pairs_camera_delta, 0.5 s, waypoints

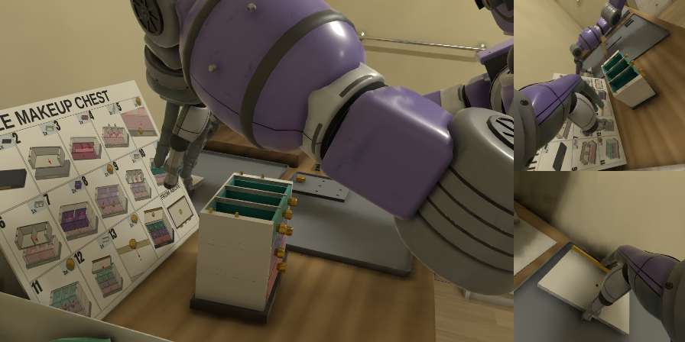R -199 25 1135, -13 94 33, -95 -22 24, 96, tips 15 -9 124, 21 104 125, 4 100 126, -13 101 122. L -93 0 596, -29 90 33, -12 30 -95, 24, tips 15 -27 124, 21 -66 126, 4 -66 126, -13 -66 121. Base. Camera 426, 9 -94 -32

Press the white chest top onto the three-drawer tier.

R: position x=+8 y=-19 z=-9 rotation rx=+0.2 ry=-0.1 rz=+0.4 grip=-49 thumb thumb_x=+1 thumb_y=+35 thumb_z=+3 index index_x=-1 index_y=-21 index_z=+4 middle middle_x=+0 middle_y=-14 middle_z=+0 ring ring_x=+0 ring_y=-4 ring_z=+0 | L: position x=+0 y=+0 z=+0 thumb thumb_x=+0 thumb_y=+0 thumb_z=+0 index index_x=+0 index_y=+0 index_z=+0 middle middle_x=+0 middle_y=+0 middle_z=+0 ring ring_x=+0 ring_y=+0 ring_z=+0 | base forward=+0 left=+0 turn_left=+0.0
